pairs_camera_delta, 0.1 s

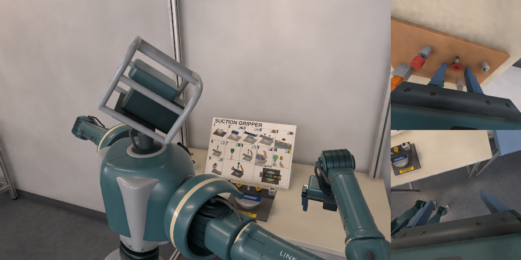R 363 221 808, 23 70 68, 90 12 -42, 110. L -152 256 1449, 18 74 64, -92 -10 37, 42. Base. Camera 1644, -6 -92 -39

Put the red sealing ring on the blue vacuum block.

R: position x=+0 y=+0 z=+0 | L: position x=+0 y=+0 z=+0 rotation rx=-0.1 ry=-0.2 rz=+0.4 grip=-40
